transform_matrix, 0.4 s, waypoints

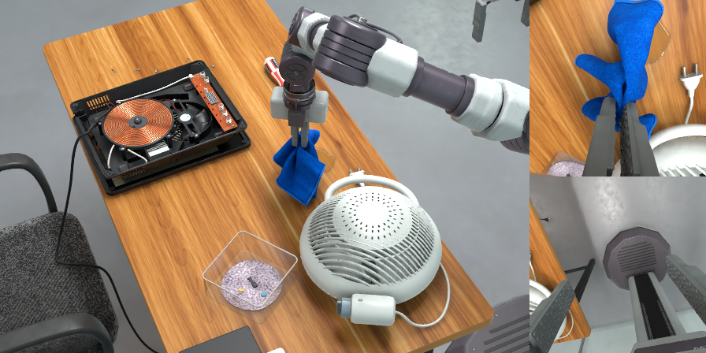R 372 68 1062, 0 0 -100, 0 -100 0, 104. L 427 491 858, -1 1 -100, -57 -82 0, 8. Camera -767 1029 2171, 64 -24 -73, -40 -92 -4
right matrix: 1.000 -0.001 -0.002 0.372 -0.001 -1.000 -0.002 0.068 -0.002 0.002 -1.000 1.062; gripper: 0.104
left matrix: 0.821 -0.571 -0.011 0.427 -0.571 -0.821 0.006 0.491 -0.012 0.002 -1.000 0.858; gripper: 0.008

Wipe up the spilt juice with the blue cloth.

right matrix: 1.000 -0.001 -0.002 0.371 -0.001 -1.000 -0.002 0.069 -0.002 0.002 -1.000 1.063
left matrix: 0.823 -0.568 0.002 0.445 -0.568 -0.823 0.000 0.461 0.001 -0.001 -1.000 0.780; gripper: 0.004
